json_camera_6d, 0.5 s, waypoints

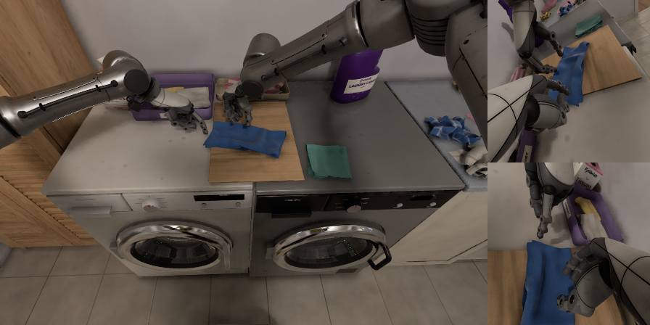R -9 -131 739, 18 70 69, -73 -37 57, 35, tips 14 25 134, 25 76 135, 6 76 135, -11 77 132. L -187 -90 720, -7 68 73, -92 24 -31, 0, tips 27 -85 101, 31 -119 131, 6 -44 70, -11 -40 63. Base. Head 0 49. Camera 548, 0 -66 -76
{"right": {"position": [-0.009, -0.131, 0.739], "rotation": [-0.657, 0.606, -0.448, -0.732, -0.370, 0.573], "gripper": 0.035, "thumb": [0.014, 0.025, 0.134], "index": [0.025, 0.076, 0.135], "middle": [0.006, 0.076, 0.135], "ring": [-0.011, 0.077, 0.132]}, "left": {"position": [-0.187, -0.090, 0.720], "rotation": [0.387, 0.691, -0.611, -0.920, 0.239, -0.312], "gripper": 0.000, "thumb": [0.027, -0.085, 0.101], "index": [0.031, -0.119, 0.131], "middle": [0.006, -0.044, 0.070], "ring": [-0.011, -0.040, 0.063]}, "base": [0.000, 0.000, 0.000], "head": [0.000, 0.851]}

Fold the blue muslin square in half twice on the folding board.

{"right": {"position": [-0.051, -0.120, 0.760], "rotation": [-0.657, 0.618, -0.432, -0.727, -0.367, 0.581], "gripper": 0.035, "thumb": [0.015, 0.025, 0.134], "index": [0.025, 0.076, 0.135], "middle": [0.006, 0.077, 0.135], "ring": [-0.011, 0.077, 0.131]}, "left": {"position": [-0.198, -0.076, 0.742], "rotation": [0.314, 0.715, -0.624, -0.948, 0.208, -0.239], "gripper": 0.000, "thumb": [0.027, -0.085, 0.103], "index": [0.031, -0.119, 0.131], "middle": [0.006, -0.043, 0.069], "ring": [-0.011, -0.040, 0.063]}, "base": [0.000, 0.000, 0.000], "head": [0.001, 0.852]}
